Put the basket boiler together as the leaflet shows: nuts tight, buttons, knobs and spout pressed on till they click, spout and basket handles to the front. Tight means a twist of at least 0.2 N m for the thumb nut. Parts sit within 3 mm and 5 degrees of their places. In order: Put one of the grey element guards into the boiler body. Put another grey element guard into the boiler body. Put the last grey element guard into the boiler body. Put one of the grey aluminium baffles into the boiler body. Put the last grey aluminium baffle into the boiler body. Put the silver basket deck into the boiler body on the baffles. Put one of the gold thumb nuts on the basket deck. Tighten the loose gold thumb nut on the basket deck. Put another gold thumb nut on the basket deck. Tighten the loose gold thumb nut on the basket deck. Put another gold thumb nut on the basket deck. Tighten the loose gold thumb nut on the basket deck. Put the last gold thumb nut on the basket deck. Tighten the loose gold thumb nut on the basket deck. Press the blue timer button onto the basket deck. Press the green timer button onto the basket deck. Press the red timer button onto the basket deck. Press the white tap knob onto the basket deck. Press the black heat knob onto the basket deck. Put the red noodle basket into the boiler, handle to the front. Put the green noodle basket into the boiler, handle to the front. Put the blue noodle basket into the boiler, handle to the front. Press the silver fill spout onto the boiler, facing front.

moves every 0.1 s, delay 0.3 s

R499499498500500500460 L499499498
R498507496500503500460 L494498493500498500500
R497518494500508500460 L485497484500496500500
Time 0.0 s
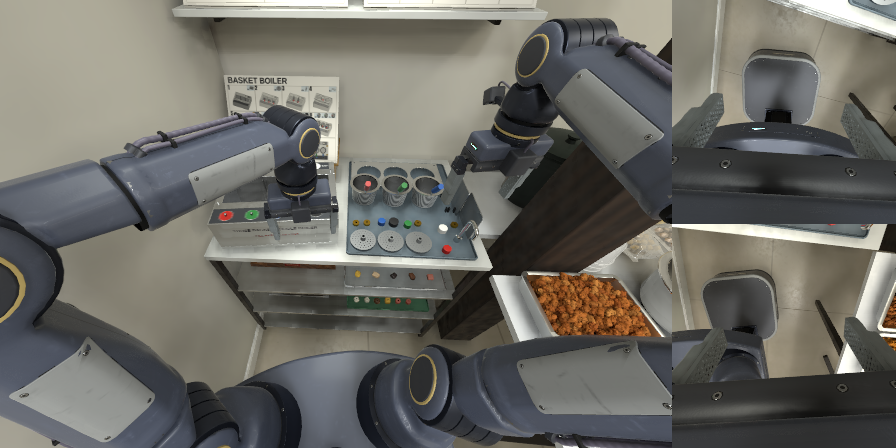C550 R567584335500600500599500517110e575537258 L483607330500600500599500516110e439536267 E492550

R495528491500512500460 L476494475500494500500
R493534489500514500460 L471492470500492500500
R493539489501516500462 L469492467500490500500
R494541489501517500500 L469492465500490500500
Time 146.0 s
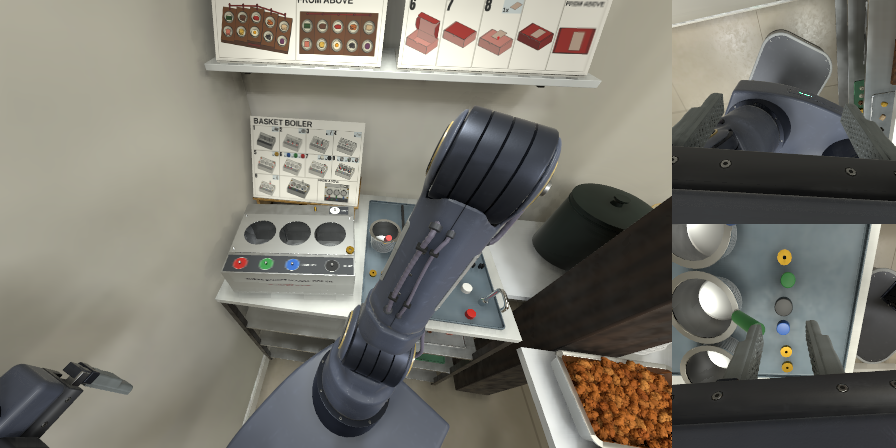C548 R573642357511599500498500400039e538537301 L424601247500600500537500593110e436543170 E453548

R510548501
R508545499e518521529
R507538497
R506533497
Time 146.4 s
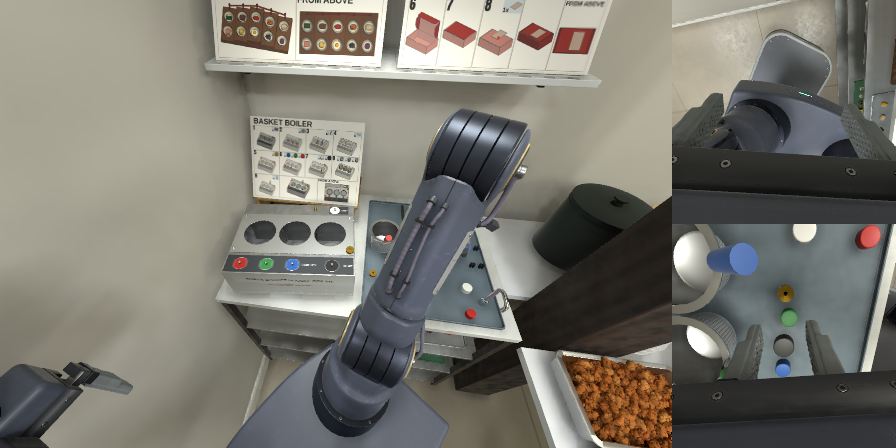C548 R585661356515599500500500400039e543543315 L424601247500600500537500593110e436543170 E453548

R504525499
R501513500
R500503499
hold
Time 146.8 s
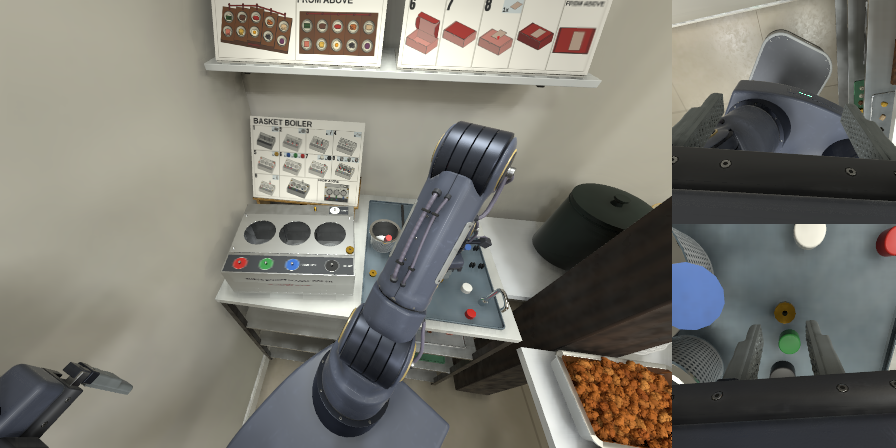C548 R588677356515599500500500400039e549552326 L424601247500600500537500593110e435543170 E453548

hold
R502513499
R504526498
R504529499
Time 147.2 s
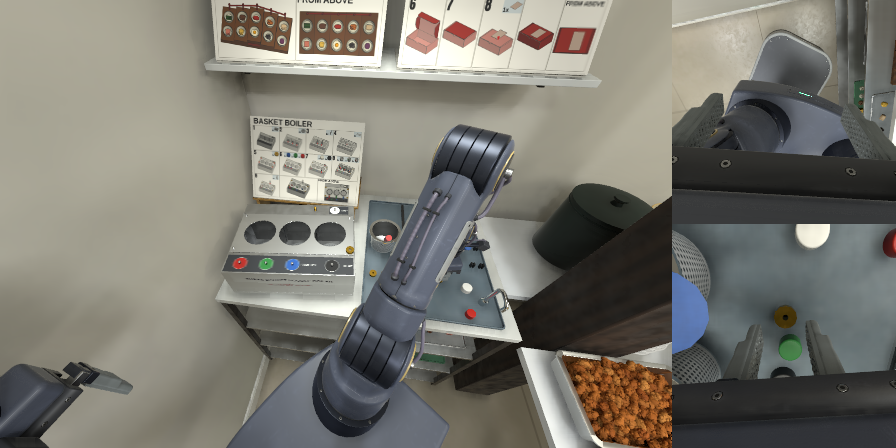C548 R589679356516599500500500400039e551554328 L424601247500600500537500593110e435543170 E453548

R503523500
R501513500
hold
hold
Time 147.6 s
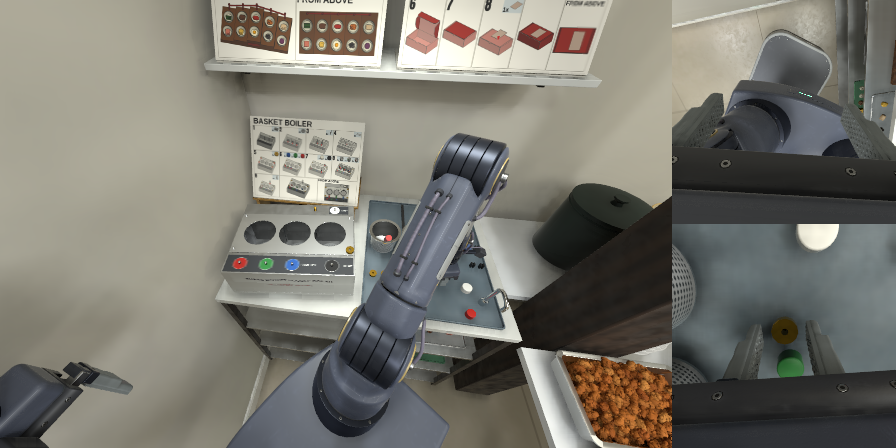C548 R590689355515599500500500400039e554560333 L424601247500600500537500593110e435543170 E453548

R500499499500500500461
hold
hold
hold
hold
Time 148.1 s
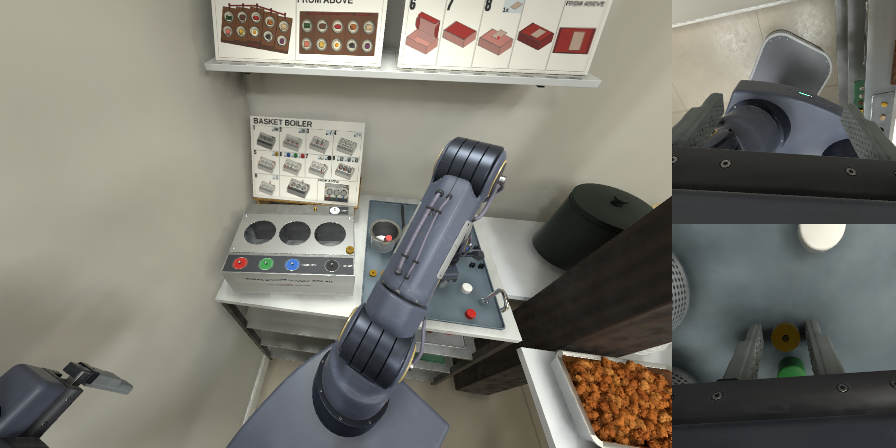C548 R590691356516599500500500400039e556562335 L424601247500600500537500593110e435543170 E453548

hold
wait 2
R497484499
R494468498
R491455499
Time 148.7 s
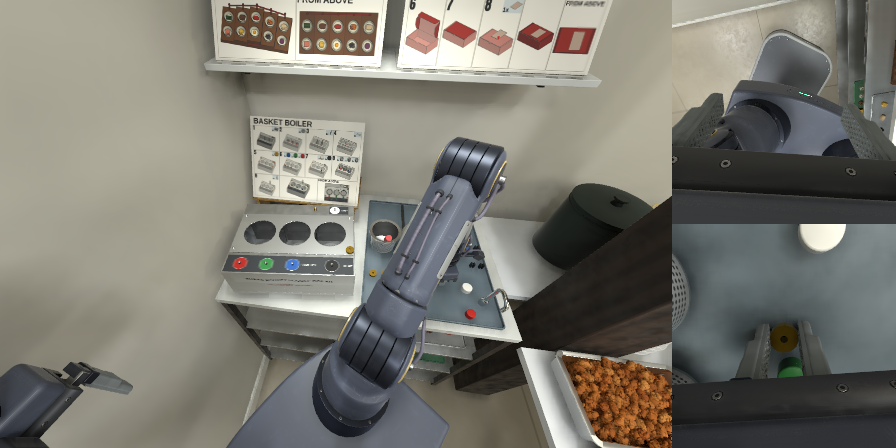C548 R590691356516599500500500400024e556562335 L424601247500600500537500593110e435543170 E453548

R490449500
R490445501
R490443501
R488447502
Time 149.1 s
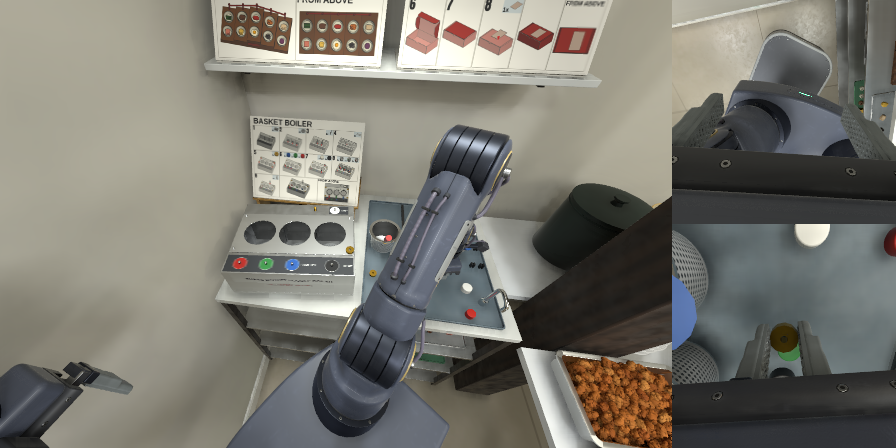C548 R588678355516599500500500400024e551554329 L424601247500600500537500593110e435543170 E453548

R485449504
R477455509
R468460515
R461470520
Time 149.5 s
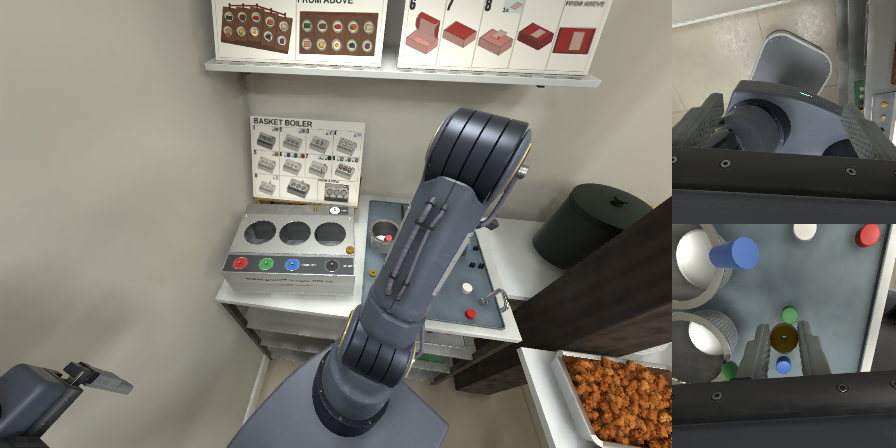C548 R583655356516599500500500400024e542542314 L424601247500600500537500593110e435543170 E453548

R457477523
R455486526
R454491529
R453492530
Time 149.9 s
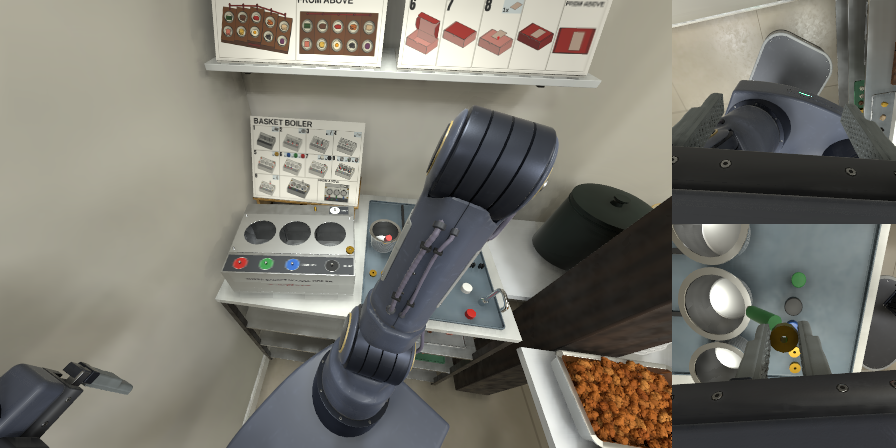C548 R569640363516599500500500400024e538538302 L424601247500600500537500593110e436543170 E453548

R455491528
R454491528
R452492529
R451496530e498511530
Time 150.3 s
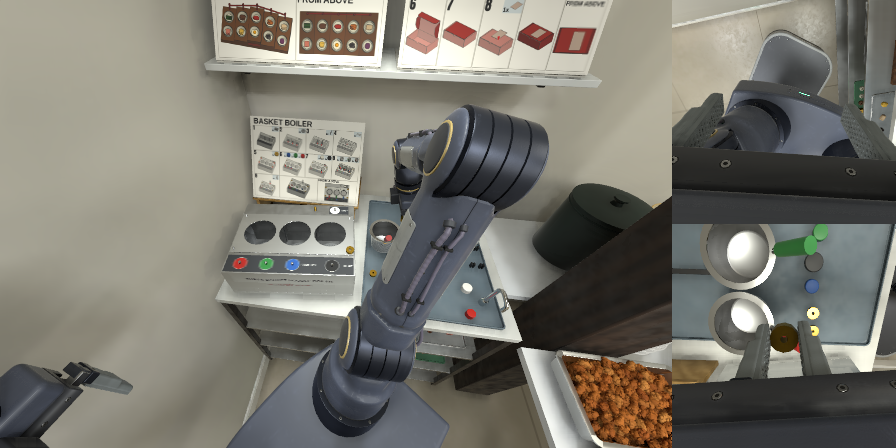C548 R549635375516599500500500400024e539539306 L424601247500600500537500593110e436543170 E453548

R452502529
R454511527
R455520524
R466529517
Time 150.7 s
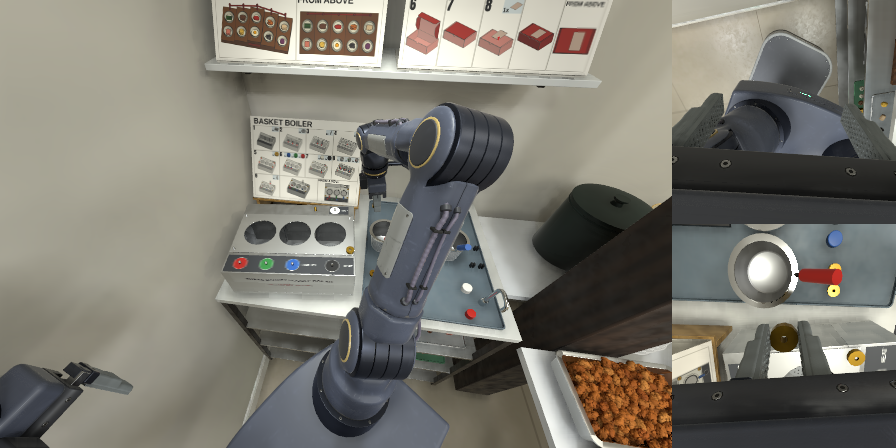C548 R529633387516599500500500400024e538542316 L424601247500600500537500593110e436544170 E453548

R480535510
R492533504
R499527500
R501514498
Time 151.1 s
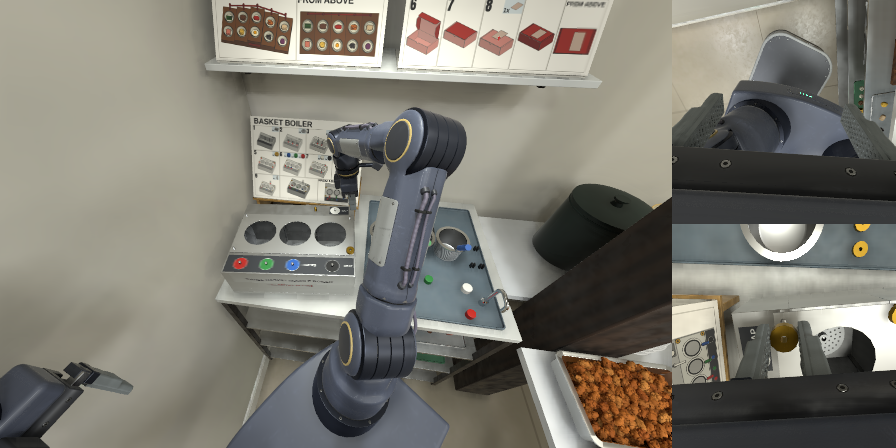C548 R513643395516599499500499400024e533549330 L424601247500600500537500593110e436543169 E453548

hold
R501499499
hold
hold
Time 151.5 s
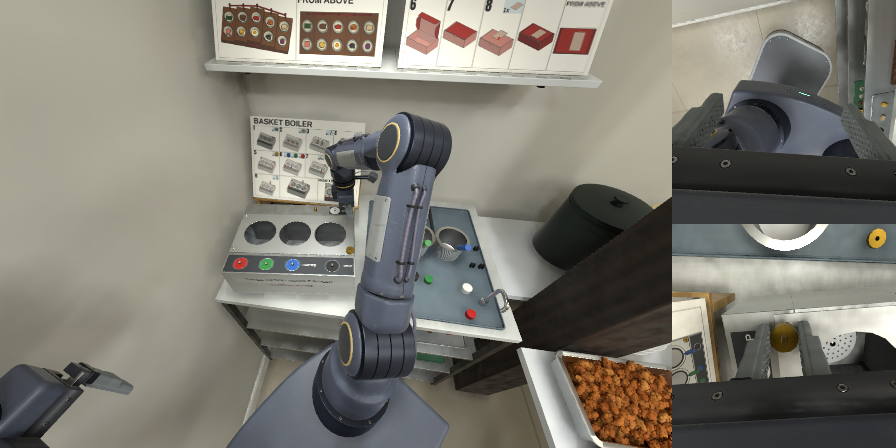C548 R511653396516599500500500400024e531553336 L424601247500600500537500593110e436543169 E453548

hold
R500499498
R501501497
R501502497
R501503498
R501503498
R501503498
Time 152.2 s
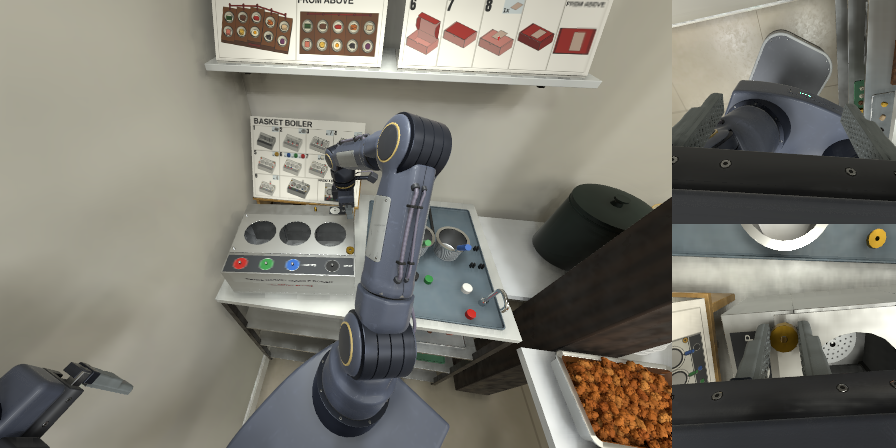C548 R511653396516599500500500400024e531553336 L424601247500600500537500593110e436543170 E453548

R501503499
R500505499
R500499499
hold
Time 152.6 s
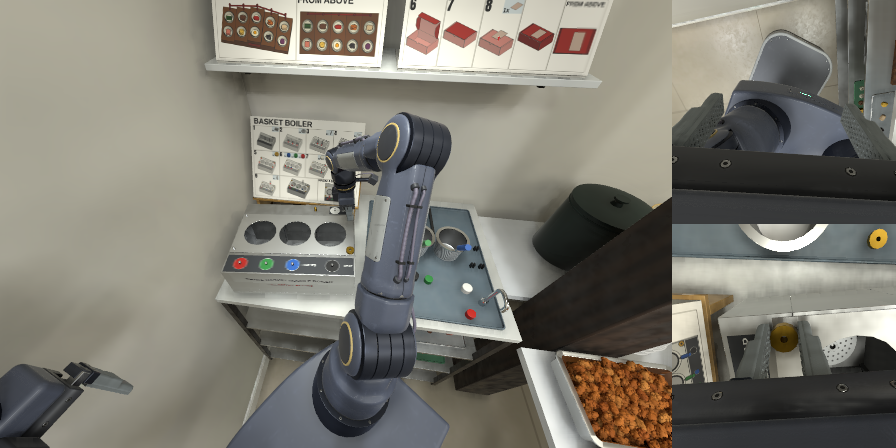C548 R512654396516599500500500400024e531554336 L424601247500600500537500593110e436543169 E453548

hold
hold
hold
hold
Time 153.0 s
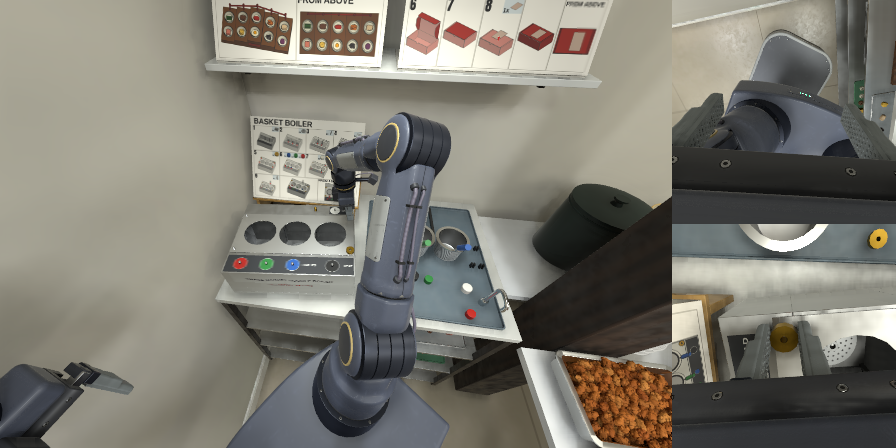C548 R512654396516599500500500400024e531554336 L424601247500600500537500593110e436543169 E453548

hold
R501500498
R501500497
hold
R501500498
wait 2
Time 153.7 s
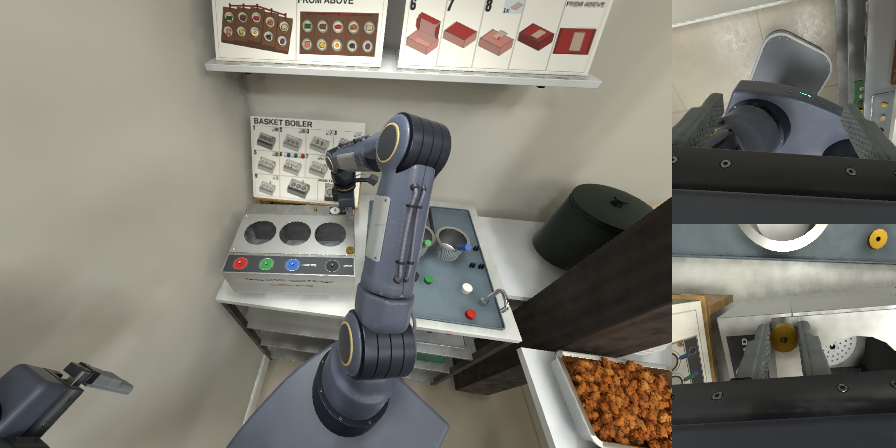C548 R512655395516599500500500400024e531553336 L424601247500600500537500593110e436543170 E453548

R501500498
R501502498
R500503498
R500503498
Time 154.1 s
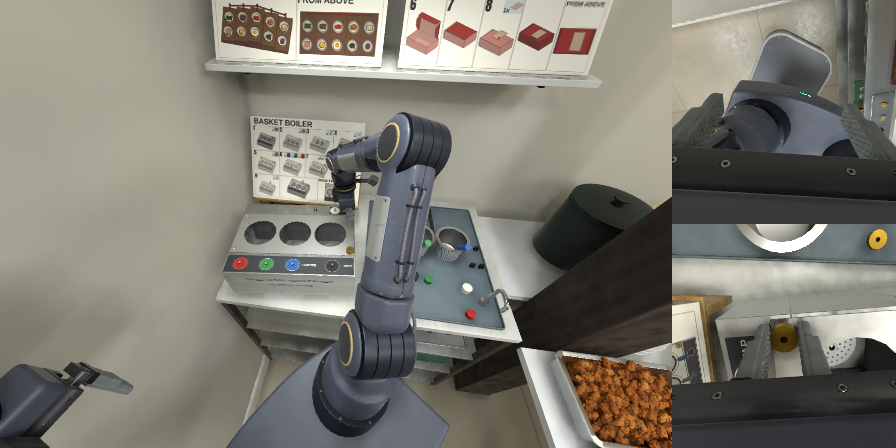C548 R512655395516599500500500400024e531553336 L424601247500600500537500593110e436543169 E453548

R500502498
hold
hold
R500499499500500500500
